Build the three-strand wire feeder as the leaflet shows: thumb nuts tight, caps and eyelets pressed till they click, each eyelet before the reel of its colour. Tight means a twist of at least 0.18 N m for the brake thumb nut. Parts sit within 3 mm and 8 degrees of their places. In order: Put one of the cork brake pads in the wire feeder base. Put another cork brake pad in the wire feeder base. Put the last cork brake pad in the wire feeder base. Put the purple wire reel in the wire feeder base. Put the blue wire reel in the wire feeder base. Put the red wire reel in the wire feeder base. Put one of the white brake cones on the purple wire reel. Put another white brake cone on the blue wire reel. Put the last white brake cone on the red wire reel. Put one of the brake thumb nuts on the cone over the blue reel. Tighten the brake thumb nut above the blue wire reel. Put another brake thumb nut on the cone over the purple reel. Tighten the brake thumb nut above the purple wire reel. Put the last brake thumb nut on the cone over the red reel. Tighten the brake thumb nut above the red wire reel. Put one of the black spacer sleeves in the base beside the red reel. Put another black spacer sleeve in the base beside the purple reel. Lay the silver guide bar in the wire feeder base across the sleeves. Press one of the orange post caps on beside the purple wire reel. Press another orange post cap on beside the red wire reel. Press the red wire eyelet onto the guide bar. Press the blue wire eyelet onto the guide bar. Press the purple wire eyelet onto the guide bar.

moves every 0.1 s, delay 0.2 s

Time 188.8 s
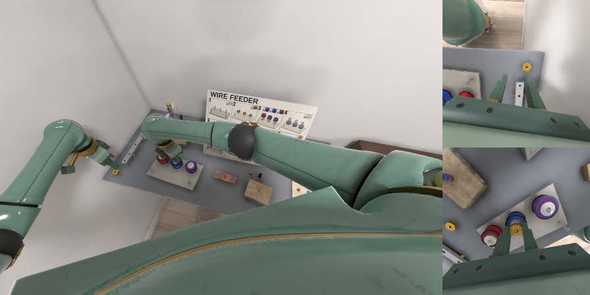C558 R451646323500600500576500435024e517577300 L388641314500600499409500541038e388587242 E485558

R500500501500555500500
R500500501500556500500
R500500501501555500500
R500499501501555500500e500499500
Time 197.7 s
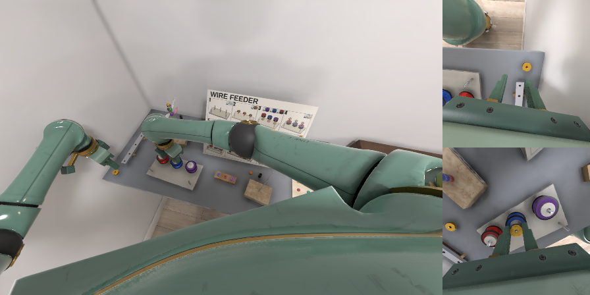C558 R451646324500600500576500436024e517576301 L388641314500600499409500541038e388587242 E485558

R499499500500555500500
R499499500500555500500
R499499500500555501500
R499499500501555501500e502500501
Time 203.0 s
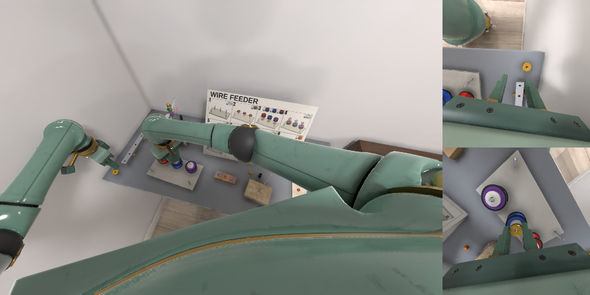C558 R450646323500600500425500434024e517577300 L388641314500600499409500541038e388587242 E485558

R500499501500555500500
R500499501500556500500e501500500
R500499501501555500500
R500499501501551500500
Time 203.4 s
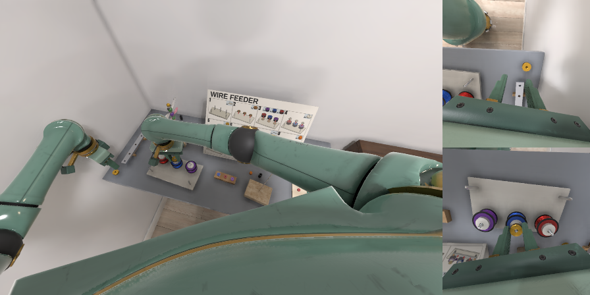C558 R450646323500600500401501511024e517578299 L388641314500600499409500541038e388587242 E485558

R500499500501533500500
R500499500
hold
hold
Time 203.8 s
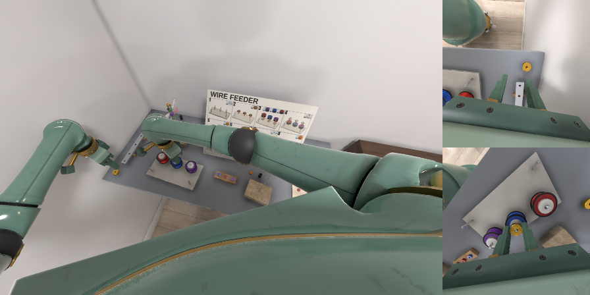C558 R449646324501600500430500571025e517579298 L388641314500600499409500541038e388587242 E485558

R500499500500501500515
R500499500500501500511
hold
hold
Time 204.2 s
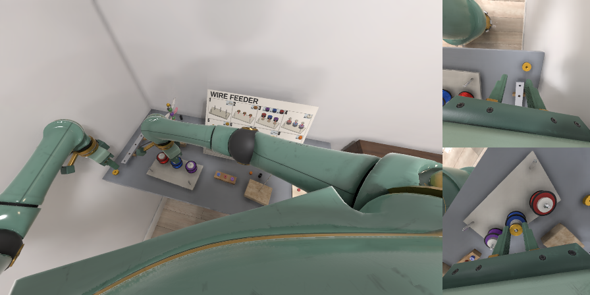C558 R449646324501600500431500572039e517579298 L388641314500600499409500541038e388587242 E485558

R501495500 L501496500500497500504
R501487500 L501490501500491500500
R504482499500499500500 L500487502500486500500e500498502
R511481497500495500500 L499489503500484500500
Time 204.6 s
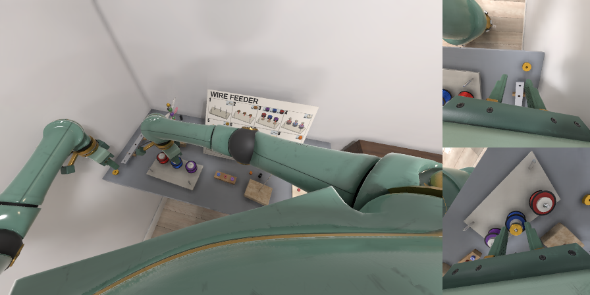C558 R450645324501600500431500573036e517579299 L388641314500600499408500540038e388587242 E485558

R524482494499492500500 L500493504500483500500
R540483492499490500500e546511518 L500496505500482500500
R551485490500488500500e555509519 L500499506500482500500
R555488489499487499500e556507514 L500502506500482500500
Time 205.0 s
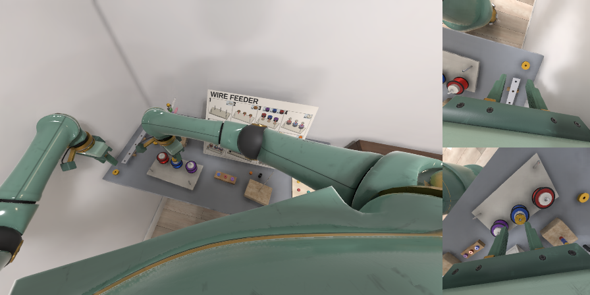C558 R455637323500600500427500568036e525581303 L388636315500600499402500517042e388586244 E485558

R555492489499487499500 L500504504500482500500
R554497489499487499500 L498505503501482500500
R554502489499487499500 L497506501501483500500
R556506488499487499500 L497506500500483500500
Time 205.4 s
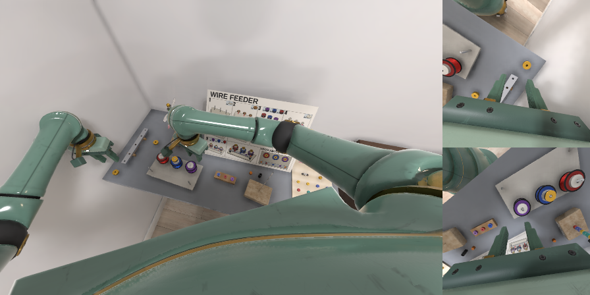C558 R477632318499600501415499553036e550584309 L388637318500600499401500490042e389586246 E485558

R555510488499488499500e552506487 L497507498500482500500
R553514488499488498500e550507482 L497508496500482500500
R547516488499488499500 L496509495500483500500
R540515489499490499500 L495509495500483500500
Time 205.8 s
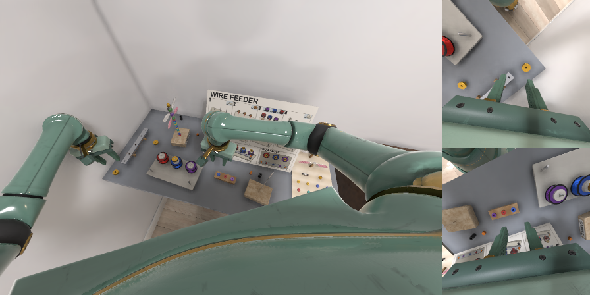C558 R501634313499600501407499537036e574586306 L387640318501600500407500463042e390587246 E485558

R531512492500492499500 L495510495500482501500
R520510495500494499500 L495510495500482501500
R511507497 L495510495500482500500
L494509495501482500500
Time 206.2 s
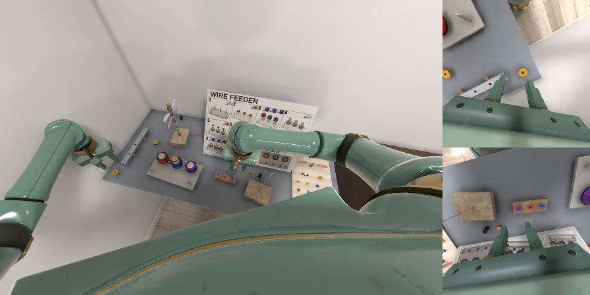C558 R518639309500600501402500522036e590587299 L385644316500600499420500440042e390588244 E485558

L494510495501483500500
L495510496500483500500
L496510497500482500500
L497510498500482500500
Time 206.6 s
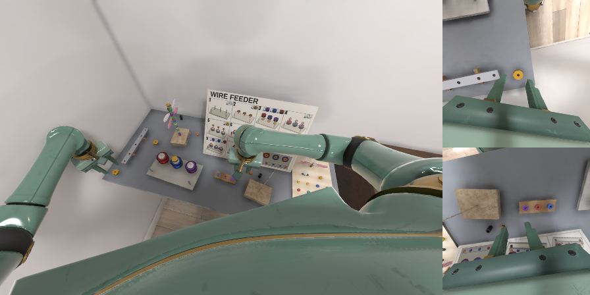C558 R521641308500600500402500519036e593587297 L382649314500600500439500421042e391590242 E485558

L498511498500484500500
L499510499500486500500
L500507499500490500500
L501503500500495501500
